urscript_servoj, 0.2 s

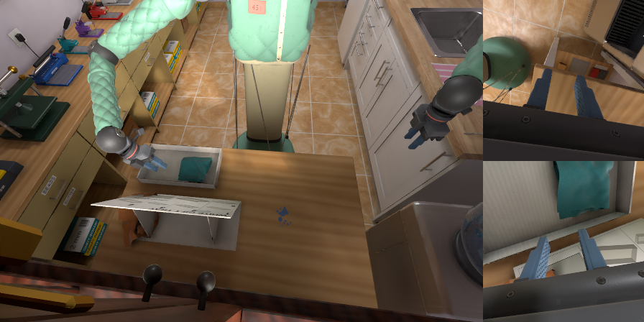R joints 17 64 -28 110 88 -80 24, 618 -401 113, -5 44 -90, -7 89 45, 42. L joints 25 92 -40 128 82 -77 -50, 507 514 228, 0 0 -100, 100 3 0, 33. Torso joints 820. Base. Camera 1025 19 868, -52 -10 -85, -11 99 -5
servoj([0.2962, 1.1118, -0.4932, 1.9282, 1.5291, -1.3908, 0.4141]) # right
rq_move(159) # right
servoj([0.4330, 1.6103, -0.7012, 2.2412, 1.4284, -1.3359, -0.8701]) # left
rq_move(179) # left
set_torso([0.820])
set_base([0.000, 0.000, 0.0000])

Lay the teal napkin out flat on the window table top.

servoj([0.3600, 1.0655, -0.5763, 2.0059, 1.3425, -1.4517, 0.5981]) # right
servoj([0.4327, 1.6121, -0.7017, 2.2421, 1.4290, -1.3337, -0.8702]) # left
set_base([0.000, 0.000, 0.0003])
